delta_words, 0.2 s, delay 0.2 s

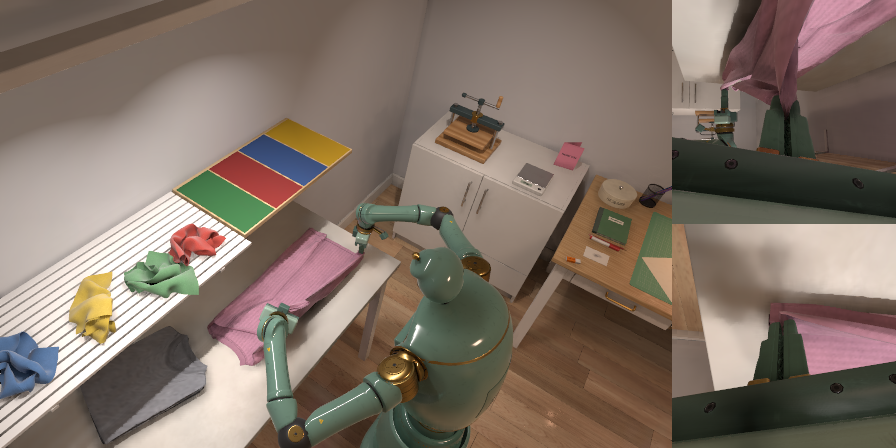R 219 1454 1323, 0 100 0, -28 0 -96, 2. L -70 1314 910, 9 62 78, -93 -23 29, 3. Base. Camera 2302, 5 70 71, 100 -8 0

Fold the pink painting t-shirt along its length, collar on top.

R right 8 up 4 near 7 cw 1 close 2 L right 8 up 14 near 6 tipleft 1 close 1 B500500500
